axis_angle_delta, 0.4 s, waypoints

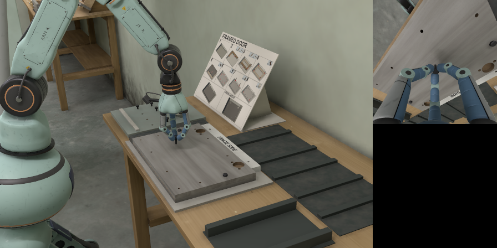R 381 -122 73, 0 0 -100, 97 26 0, 9, tips 0 -10 147, 12 7 146, -11 6 146. Base. Camera -71 -1340 699, 34 84 -41, 92 -40 -5

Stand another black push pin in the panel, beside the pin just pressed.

position: -0.4 -6.4 0.0; rotation: -0.98 0.18 -0.01 0.3; gripper: 0.0; thumb: 0.0 0.7 -0.4; index: -1.0 -0.5 -0.6; middle: 0.9 -0.5 -0.6
base: 0.0 0.0 0.0
